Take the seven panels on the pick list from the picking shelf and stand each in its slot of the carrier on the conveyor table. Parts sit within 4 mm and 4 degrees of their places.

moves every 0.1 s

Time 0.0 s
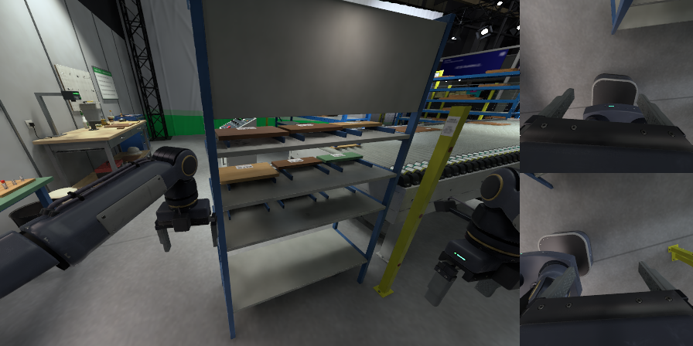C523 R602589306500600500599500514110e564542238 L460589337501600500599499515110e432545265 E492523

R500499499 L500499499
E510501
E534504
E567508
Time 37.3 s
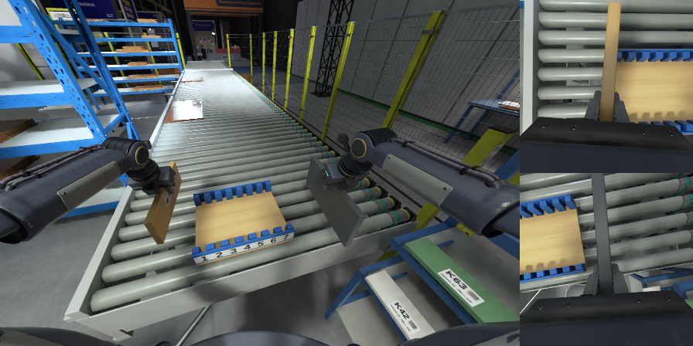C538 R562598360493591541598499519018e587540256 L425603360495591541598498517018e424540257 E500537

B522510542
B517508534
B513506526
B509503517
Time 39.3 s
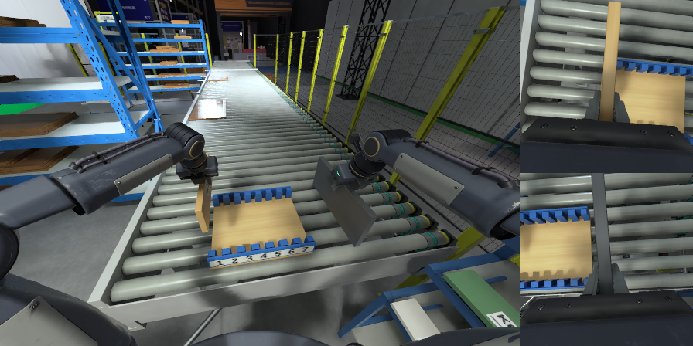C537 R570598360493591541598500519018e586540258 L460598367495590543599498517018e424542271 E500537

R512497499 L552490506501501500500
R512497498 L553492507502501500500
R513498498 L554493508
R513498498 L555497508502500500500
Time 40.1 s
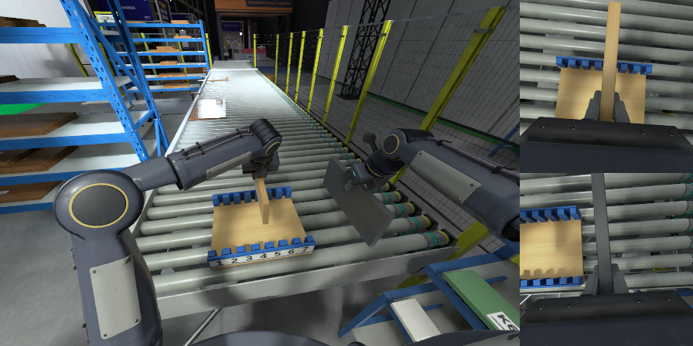C538 R581598360492591541598500519018e586540257 L505598374494588546599498516018e446548297 E500537

R512497498 L551516506502501500500
R512498499 L549519505
R511498498 L547522505501500500500
R511498498 L545527506501500500500
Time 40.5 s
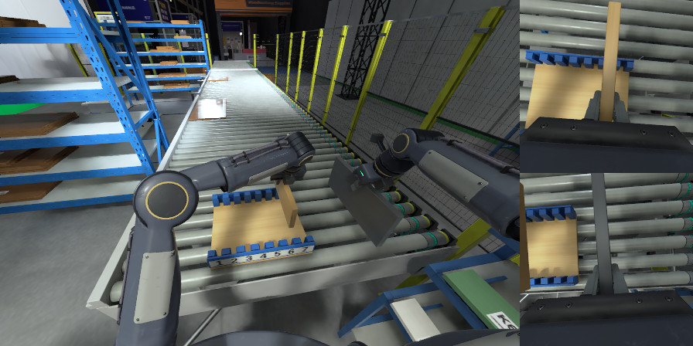C538 R586598360492591541598500519018e586540257 L526608378493588548599499516018e463554305 E500537

R512497498 L540531505e535522516
R510497498 L529532503502501500500e525520513
R508497499 L520532501e518516510
R505498499 L508523499
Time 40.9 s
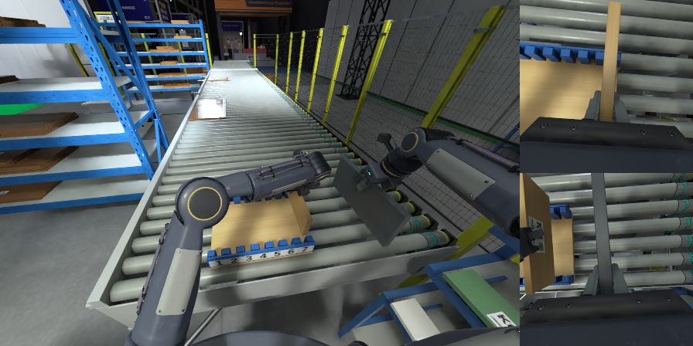C538 R590598360492591541598500519018e586540257 L538622379493587549599499515018e475563310 E500537

R503497499 L501515498
R501497498 L499506498
hold
hold
hold
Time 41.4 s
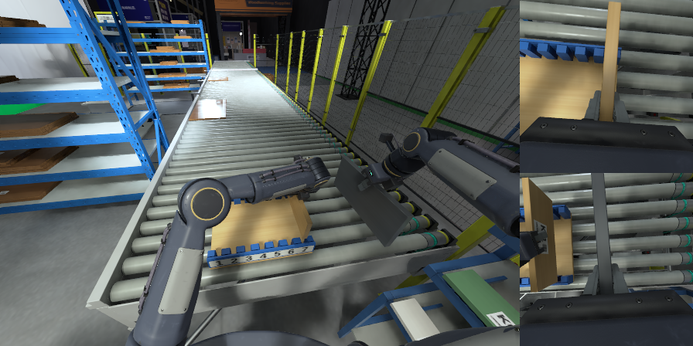C538 R591598360493591541598500519018e586540257 L539625379494587549599499515018e475564311 E500537

L498498499500499500500
hold
R498498499
R497497499 L499498498
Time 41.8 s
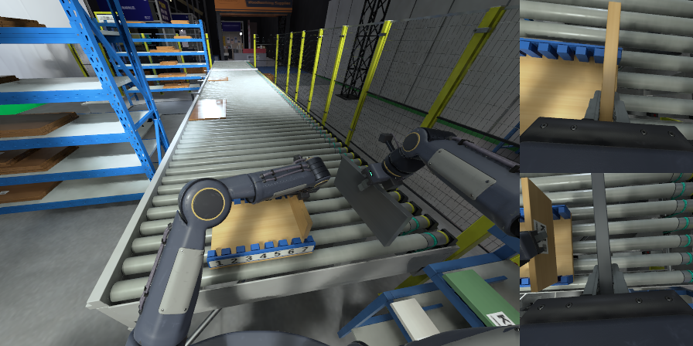C538 R591598360493591541598500519018e586540257 L539625379493587549599499516018e476564311 E500537

hold
hold
hold
L499501499
L500504499500501499500
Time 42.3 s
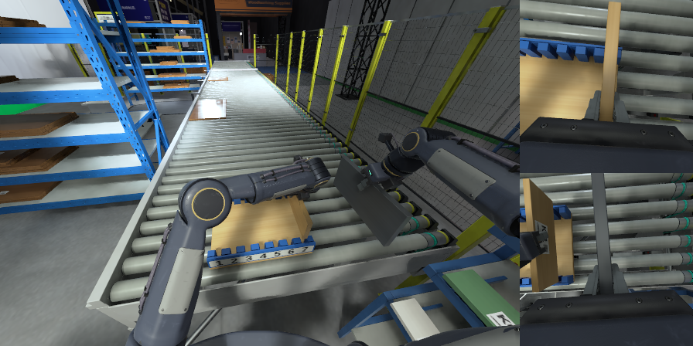C538 R591598360493591541598500519018e586540257 L539626379493587549599499516018e476564311 E500537

R499498499 L499510498
L499513498
L499513497
L500509496499500500500
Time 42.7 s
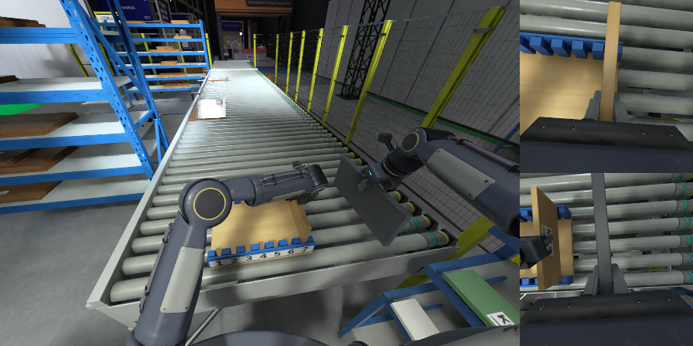C538 R591598360493591541598500519018e586540258 L539632379494587549599498515018e475565312 E500537

L499506496498500500500
L499506498497500500500
L499507499496500499500
L499510499496500499500
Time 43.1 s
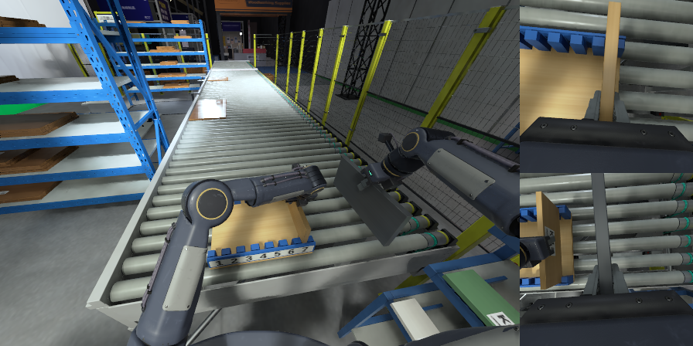C538 R591598360493591541598500519018e586540257 L539635379494589545599498515018e476567313 E500537

L500512500497500499500
L500515501497500499500
L500515501
L500515501
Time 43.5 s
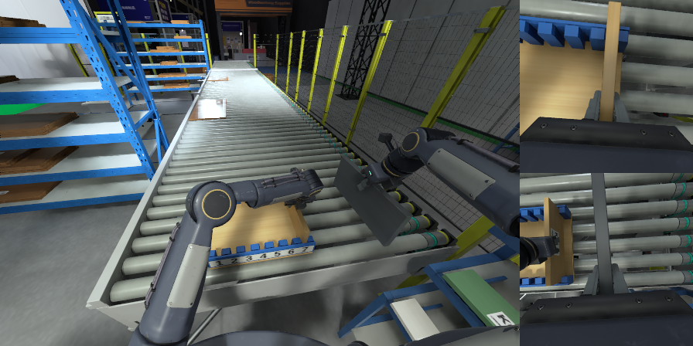C538 R591598360493591541598500519018e586540257 L539642380495591542599499516018e477570316 E500537

L500511499
L500508499
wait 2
L500501499500501500516
hold
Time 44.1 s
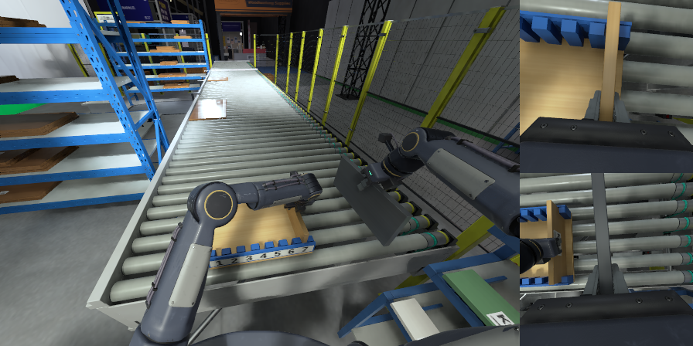C537 R591598360493591541598500519018e587540258 L539645380494590542599499516018e477571317 E500537

hold
hold
hold
hold
